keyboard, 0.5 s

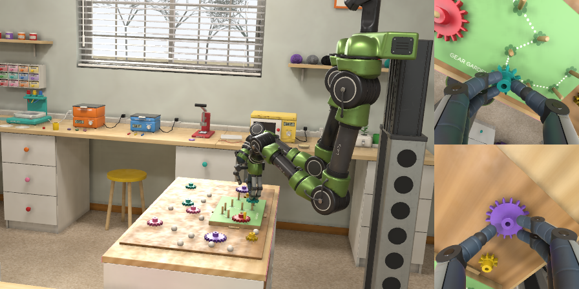R 153 616 2225, 0 100 0, 82 0 57, 28, tips 0 -23 146, 12 22 147, -12 21 147. L 168 584 1907, 0 100 0, -29 0 96, 12, tips 0 14 145, 12 -15 147, -12 -16 147. Base. Camera 1434, 1 20 98, 100 -4 0

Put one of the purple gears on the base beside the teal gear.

R> d1 f16 L> d1 f20 s1 e1 x12
